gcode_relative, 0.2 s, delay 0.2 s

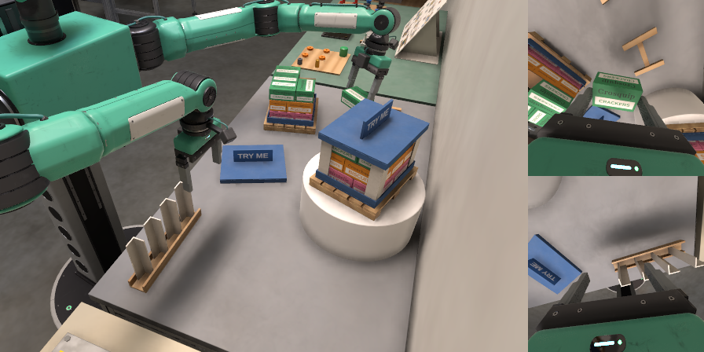R 452 30 191, -1 0 -100, 5 -100 0, 103. L 617 591 186, -10 -21 -97, 88 -47 1, 84. Base. Camera 935 -477 778, -40 64 -66, 85 53 0

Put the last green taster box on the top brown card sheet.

T2 G91 G1 X-44.5 Y27.2 Z8.8 A0.0 B-0.2 C-8.8 S76.7
